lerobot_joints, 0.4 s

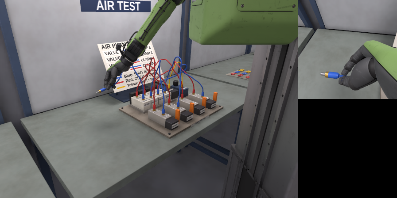R joints -53 89 97 -11 155, 387 -478 1042, 30 51 -81, 60 -76 -25, 0, tips 20 38 125, 21 57 126, 6 33 91, -11 40 108. Torso joints 929. Base. Camera 235 415 1361, -4 -92 -39, -100 4 0
{"j1.pos": -53.0, "j2.pos": 89.1, "j3.pos": 97.4, "j4.pos": -10.5, "j5.pos": 155.0, "grip.pos": 0, "thumb_x.pos": 19.9, "thumb_y.pos": 38.4, "thumb_z.pos": 124.8, "index_x.pos": 21.1, "index_y.pos": 56.5, "index_z.pos": 125.5, "middle_x.pos": 5.6, "middle_y.pos": 33.0, "middle_z.pos": 90.8, "ring_x.pos": -10.6, "ring_y.pos": 40.5, "ring_z.pos": 108.0, "t1.pos": 929.4, "forward.pos": 0.0, "left.pos": 0.0, "turn_left.pos": 0.0}

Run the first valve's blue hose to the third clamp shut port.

{"j1.pos": -53.0, "j2.pos": 89.3, "j3.pos": 97.6, "j4.pos": -10.6, "j5.pos": 155.2, "grip.pos": 0, "thumb_x.pos": 19.6, "thumb_y.pos": 42.9, "thumb_z.pos": 123.6, "index_x.pos": 20.5, "index_y.pos": 51.5, "index_z.pos": 124.7, "middle_x.pos": 5.6, "middle_y.pos": 33.2, "middle_z.pos": 91.3, "ring_x.pos": -10.0, "ring_y.pos": 38.9, "ring_z.pos": 106.3, "t1.pos": 929.5, "forward.pos": 0.0, "left.pos": 0.0, "turn_left.pos": -4.5}
